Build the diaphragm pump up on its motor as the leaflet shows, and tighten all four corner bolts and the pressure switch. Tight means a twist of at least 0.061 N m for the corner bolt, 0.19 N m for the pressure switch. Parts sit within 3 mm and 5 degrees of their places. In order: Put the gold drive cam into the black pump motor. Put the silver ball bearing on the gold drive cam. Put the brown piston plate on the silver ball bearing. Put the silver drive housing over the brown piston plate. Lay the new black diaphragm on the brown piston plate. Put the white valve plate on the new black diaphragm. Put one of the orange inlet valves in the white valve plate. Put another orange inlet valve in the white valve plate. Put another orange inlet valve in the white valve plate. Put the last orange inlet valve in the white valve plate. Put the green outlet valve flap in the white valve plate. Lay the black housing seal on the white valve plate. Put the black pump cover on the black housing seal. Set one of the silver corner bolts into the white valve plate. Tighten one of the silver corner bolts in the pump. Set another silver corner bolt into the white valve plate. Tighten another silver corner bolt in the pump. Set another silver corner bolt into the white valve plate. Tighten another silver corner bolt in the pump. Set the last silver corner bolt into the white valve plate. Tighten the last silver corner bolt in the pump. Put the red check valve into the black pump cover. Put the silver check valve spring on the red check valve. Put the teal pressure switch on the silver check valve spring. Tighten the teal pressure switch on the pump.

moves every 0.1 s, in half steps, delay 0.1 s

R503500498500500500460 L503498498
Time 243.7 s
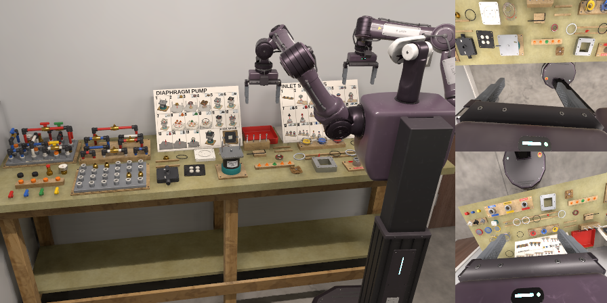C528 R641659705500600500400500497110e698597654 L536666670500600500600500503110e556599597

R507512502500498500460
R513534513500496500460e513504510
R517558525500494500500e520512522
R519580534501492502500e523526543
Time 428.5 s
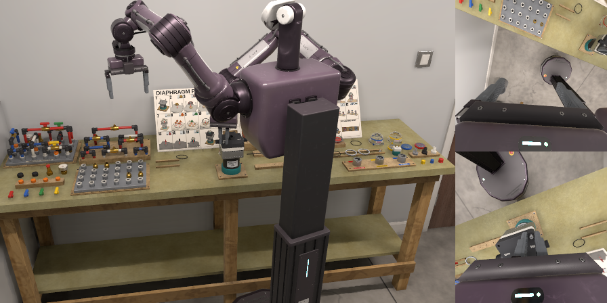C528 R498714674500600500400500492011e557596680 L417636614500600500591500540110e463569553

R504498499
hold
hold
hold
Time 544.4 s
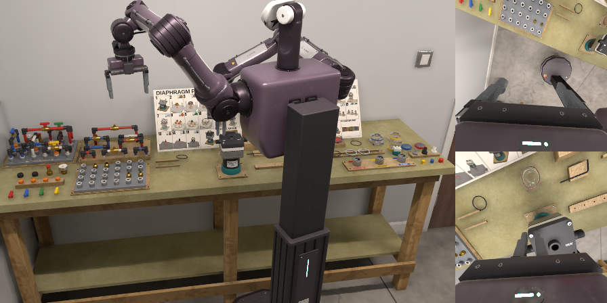C528 R494714693500600500599500511015e560605688 L417636614500600500591500540110e462569553

R503498498500382500500e489486486
R502498499500384500500e495500497
R503500500500384500500e496502498
R504500499500382500500e495500497
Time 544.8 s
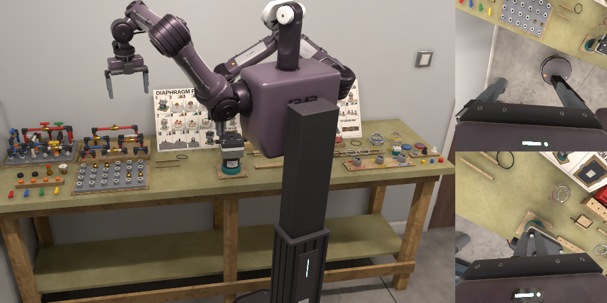C528 R494714693500600500553500585015e559603686 L417636614500600500591500540110e462569553

R504498499500384500500e495500497
R502498499500384500500e501504502
R502498499500382500500e498506501
R504498499500384500500e497504500
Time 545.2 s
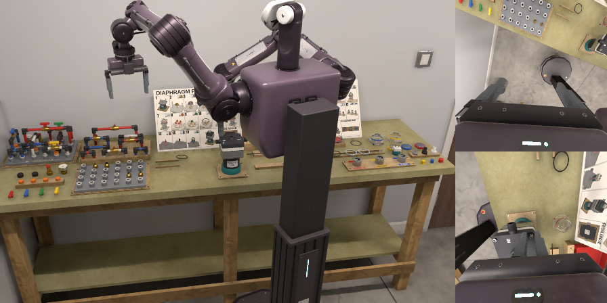C528 R494714693500600500467500594015e559603686 L417636614500600500591500540110e462569553

R504498499500384500500e497504500
R504500499500384500485e497504500
R502498499500382500500
R502498499500390500500
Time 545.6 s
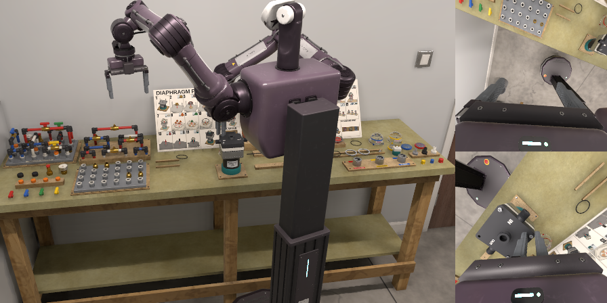C528 R495714693500600500406500533015e559602685 L417636614500600500591500540110e462569553

R503498498500432500500
hold
hold
hold
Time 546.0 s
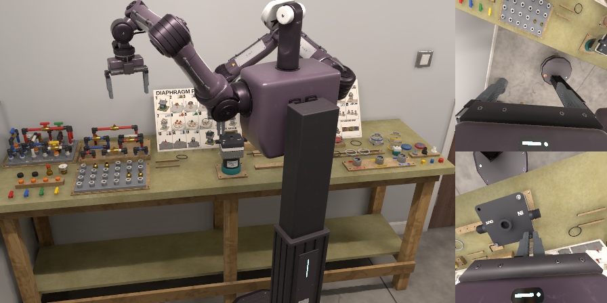C528 R495714694500600500400500504007e557600683 L417636614500600500591500540110e462569553

hold
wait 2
R500498497498548501500e511532524
R500498497498598501500
R502498499498616501500
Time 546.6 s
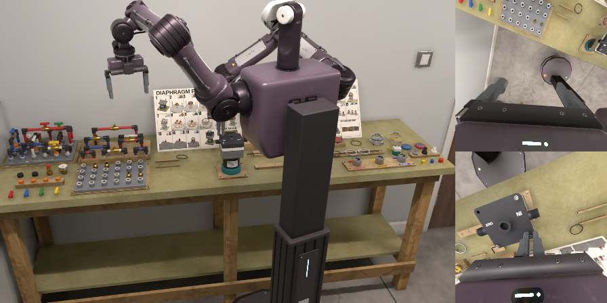C528 R495714693500600500404500529007e560604687 L417636614500600500591500540110e463569553

R502500499501618502500
R502500499501620502500
R503500498500618500500
R503498498498616501500
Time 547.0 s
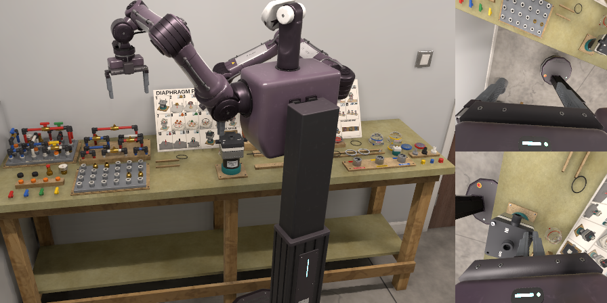C528 R495714694500600500464500593007e562612691 L417636614500600500591500540110e463569553

R503498498498616501500e506530511
R503498498498616501500
R503498498500618500500
R503498498500618500500e500522503
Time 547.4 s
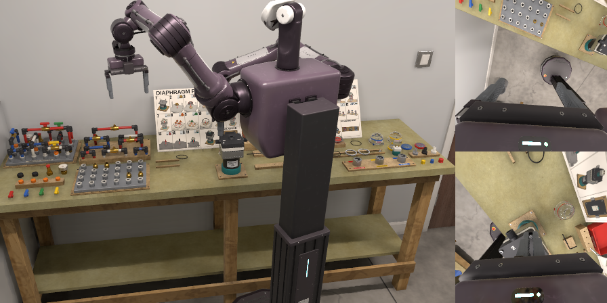C528 R495714694500600500550500587007e565619694 L417636614500600500591500540110e463569553

R503498498500618500500e496504498
R502498496500616500500e495496497
R502498496500616500500e496502498
R502498496500616500500e496504498
